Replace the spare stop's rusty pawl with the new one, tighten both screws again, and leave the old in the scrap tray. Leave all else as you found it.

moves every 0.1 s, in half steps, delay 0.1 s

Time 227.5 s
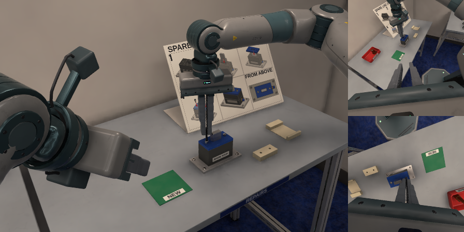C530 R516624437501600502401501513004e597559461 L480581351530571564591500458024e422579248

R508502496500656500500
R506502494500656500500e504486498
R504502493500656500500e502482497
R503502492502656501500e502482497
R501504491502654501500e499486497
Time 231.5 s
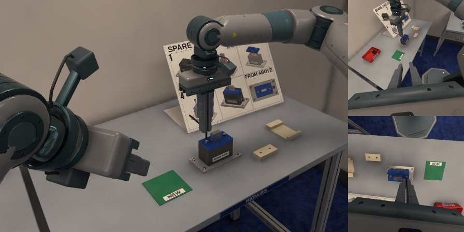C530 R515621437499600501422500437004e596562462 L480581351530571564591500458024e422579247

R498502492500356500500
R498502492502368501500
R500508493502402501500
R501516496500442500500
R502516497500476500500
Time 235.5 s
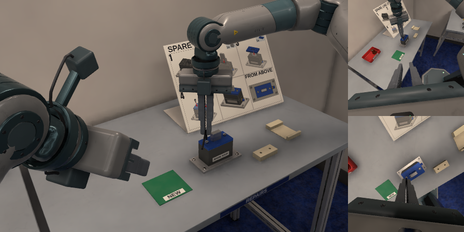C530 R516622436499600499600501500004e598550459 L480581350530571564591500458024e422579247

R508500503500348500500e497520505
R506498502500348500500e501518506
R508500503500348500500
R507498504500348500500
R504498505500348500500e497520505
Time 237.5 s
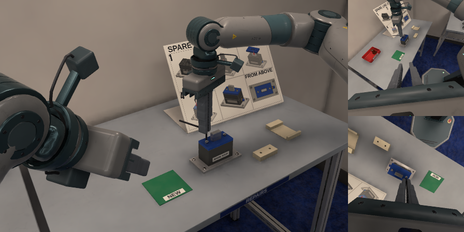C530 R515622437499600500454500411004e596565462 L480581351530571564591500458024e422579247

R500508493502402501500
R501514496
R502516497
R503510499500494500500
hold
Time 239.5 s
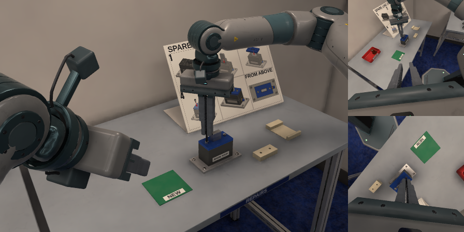C530 R516624437502600501415501553005e597561461 L480581350530571564591500458024e422579248

R501504498
R501504498501522503500
hold
hold
hold
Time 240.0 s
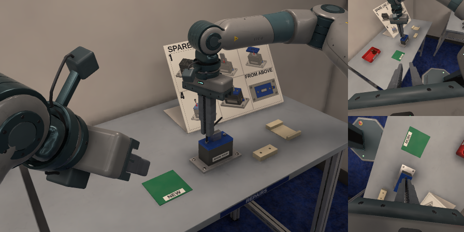C530 R516624437502600501427501568006e597561461 L480581351530571564591500458024e422579248

R500504500500486500500 L501498498500500500506
R500504500500466500500
R499504502500450500500
R499502502501448503500
R499494502501462503500
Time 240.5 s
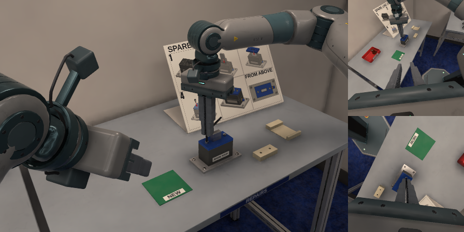C530 R516624437502600501413501550004e597562462 L480581350530571564591500458030e422579247

R499482502
R498454499
R499430497503504499500e489460491
R499430490508534496500e476448486
R502446482515570488500
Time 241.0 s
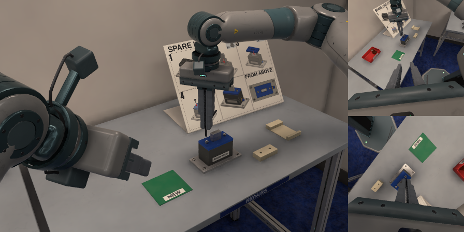C530 R515616437501600502411500545004e597557461 L480581351530571564591500458030e422579247

R501470477519604482500
R503484473521624476500
R504490469519632472500e415458472
R504492464514636468500e421442464
R506494458508636467500e432444465
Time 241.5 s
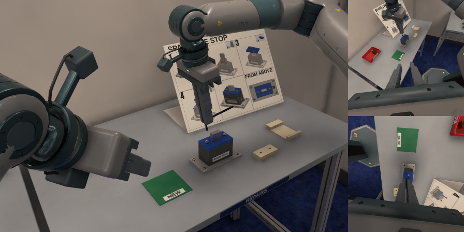C530 R515612432522597505472502596004e582547456 L480581351530571564591500458030e422578247

R504494455502636465500e445460471 L507500504
R499494451496636466500e465486484 L521508538
R496494449488636468500e485504497 L539516579
R490492450481636471500e513514509 L552522614
R487494451476636475500e543526522 L559524628
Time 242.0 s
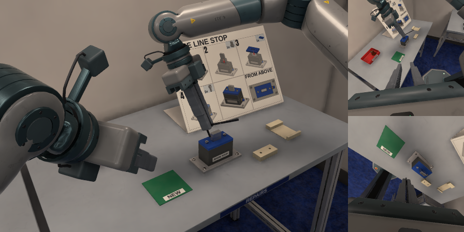C530 R515611423535589471562501578004e577543453 L484583360530571563590500457030e421578259

R483492450472636481500e575536531 L562524628
R477490448468636486500e607538535 L563526626
R473488451466638494500e635534532 L562526623
R469486453465634498500 L558524618
R464478445470610502500 L542516585
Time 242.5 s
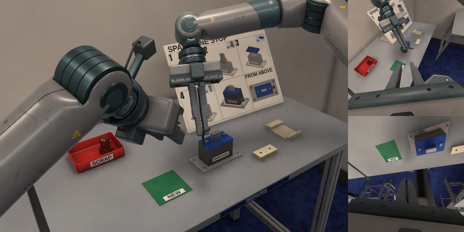C530 R510610414496577436600501494004e598548458 L496589385530572563590500457030e423578288

R461466436478582504500 L524508547
R461454428487548506500
R464446431
R477458451
hold
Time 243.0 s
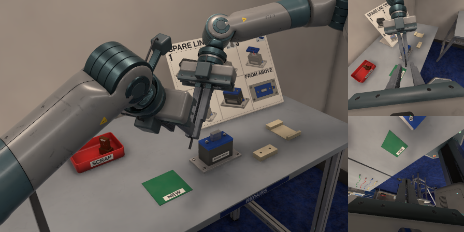C530 R503603402470570435591500458004e607546458 L499590391530571564591500458030e425578295

R499490490
hold
R502498497 L502498497
hold
hold
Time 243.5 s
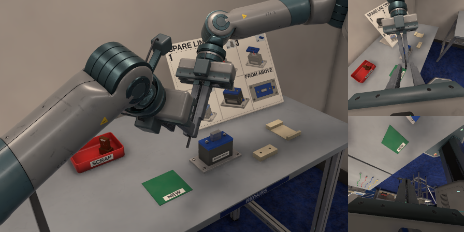C530 R503602401469570435591501458004e607545458 L499590392530571564591500458030e425578295

hold
R499498497 L499498497
R498498496
hold
L501498496
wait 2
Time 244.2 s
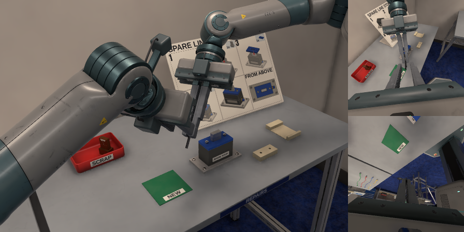C530 R503602400469570435591501458004e606545458 L499590391530571564591500458030e425578295

hold
L499498497500500500470
hold
hold
hold
hold
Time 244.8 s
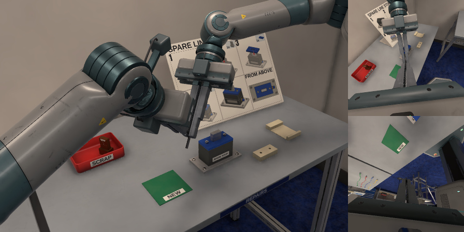C530 R503602400470570435591500458004e606545458 L499590391529571564591500458004e425578295

hold
hold
hold
R501498498500500500516
hold
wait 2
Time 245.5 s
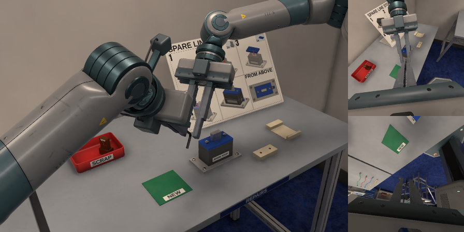C530 R503602401470569435591500458020e606545458 L499590391530571563591500458004e425578295

R498494492
R493482481
R490472472501500498500
R487466465
R488470468 L501498496509516516500
L501498498520546542500
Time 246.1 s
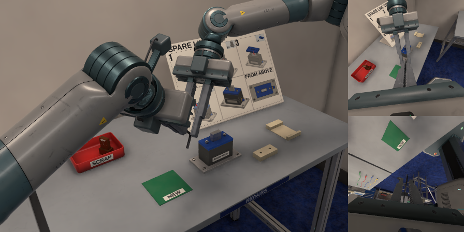C530 R501598397470570435591500458020e604542456 L499590391530571563591500458004e425578295

R497488491 L500498500532574567500
L500498500538592583500e499496494
L500498500539598589500
L498498499541598590500
L500496500541598590500
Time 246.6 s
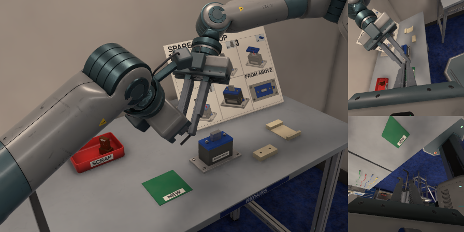C530 R500596395470570435591500458020e603542456 L499590392529571564546548425004e425578294

L500496500541600590500
L501496498534584575500
L501496498523554549500
hold
hold
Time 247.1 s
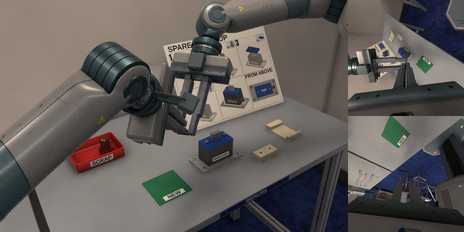C530 R500596395470570435591500458020e603542456 L498590392529571564472571435004e425577294

hold
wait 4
L503498499
hold
hold
hold
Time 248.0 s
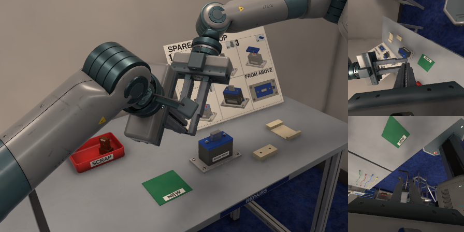C530 R500596395470570435591500458020e603542456 L499589392529571564470571436004e425577294

hold
R502498497
R504498498
R506498499
hold
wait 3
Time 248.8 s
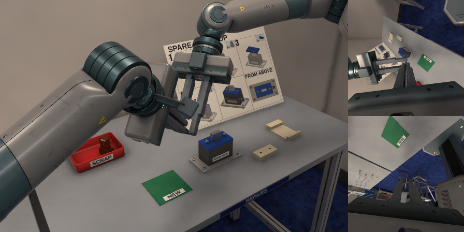C530 R501596395470570435591500458020e604542456 L499589392529571564470571436004e425577294

R499498497502500501480
hold
hold
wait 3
L501498498500500500520
hold
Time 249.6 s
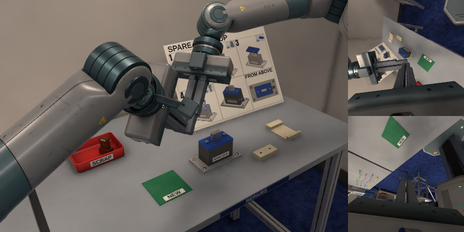C530 R501596396470570435591500458004e604542456 L499589392529571565470571436004e425577294

hold
L501500496
R509512511 L495486482
R522536536e519522511 L486460460
R546552564505494496500 L472444433
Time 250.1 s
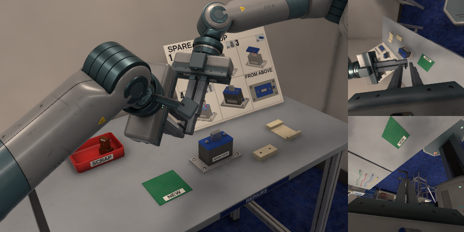C530 R502598397470570436591501458004e605543456 L498588391529571564470571436024e425576293

R576548584514480493500 L462446412
R600536595524470492500 L456464401
R612526599530462491500 L452480391
R618522600533460491500 L451492390e489510375
R622520602533458491500 L452498389
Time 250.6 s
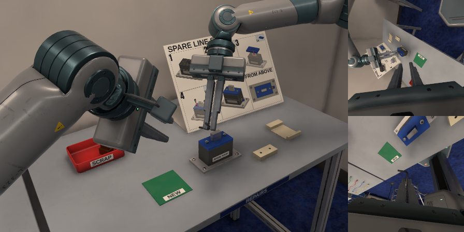C530 R520606416484580442597501475004e615547458 L489581372529570565470571436024e421574272

R620520604534458492500e549502494 L452498389
R620520604535458494500e555506493 L453498390
R619518606535458497500e560510492 L462498410
R618516605534458499500e566516491 L477498441
R619516606533460501500e572524490
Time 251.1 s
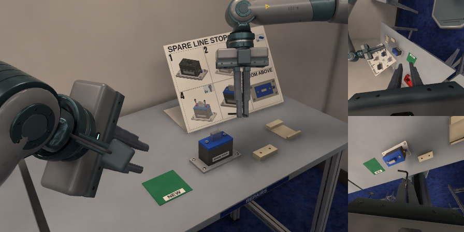C530 R544610437500591459600501504004e628550456 L480580352529570565470571436024e422577248

R618518607534460503500e575532488 L497500493
R617516609533460505500
R615516608534458506500 L501500498
R614514607533458508500
R612514606532458509500
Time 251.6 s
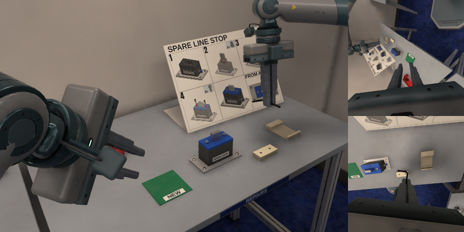C530 R567614459505598481595502532004e646559453 L480581352529571565470571436024e422578247

R604522600529462510500
R593538588527466511500
R568556567522474507500
R543572540514484504500
R518580519
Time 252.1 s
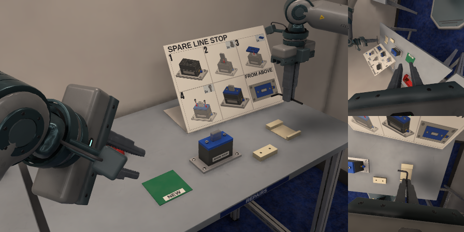C530 R583622475501600498586501552004e661573447 L480580352529571564470571436024e422578247

R507586504
R501588498
R499590497
R499574497
R499546497
